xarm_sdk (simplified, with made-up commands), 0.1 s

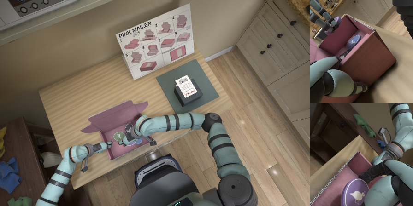R 379 24 976, 0 0 -100, 5 100 0, 63, tips 12 3 105, 18 78 107, 4 79 105. L 417 170 888, 0 -1 -100, -2 100 -1, 5, tips 12 -46 102, 18 -64 105, 4 -65 104. Base. Camera 262 -54 1940, 24 -12 -96, -45 -89 0
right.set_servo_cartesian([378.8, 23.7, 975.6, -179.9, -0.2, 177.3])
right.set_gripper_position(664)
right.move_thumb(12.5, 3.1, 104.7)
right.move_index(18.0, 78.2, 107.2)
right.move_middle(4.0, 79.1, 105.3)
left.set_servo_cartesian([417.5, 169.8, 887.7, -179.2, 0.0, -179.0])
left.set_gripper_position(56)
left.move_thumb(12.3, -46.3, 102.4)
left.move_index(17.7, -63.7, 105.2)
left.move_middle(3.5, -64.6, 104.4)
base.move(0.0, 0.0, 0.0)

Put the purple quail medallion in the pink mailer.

right.set_servo_cartesian([375.5, 51.3, 969.1, -180.3, 0.0, 179.8])
right.set_gripper_position(507)
right.move_thumb(12.9, 22.9, 103.5)
right.move_index(17.5, 73.6, 108.0)
right.move_middle(4.9, 69.1, 104.4)
left.set_servo_cartesian([417.5, 170.0, 887.1, -178.8, 0.0, -179.0])
left.set_gripper_position(0)
left.move_thumb(13.6, -57.8, 96.6)
left.move_index(17.7, -58.6, 104.3)
left.move_middle(3.7, -62.3, 104.3)
base.move(0.0, 0.1, 0.0)
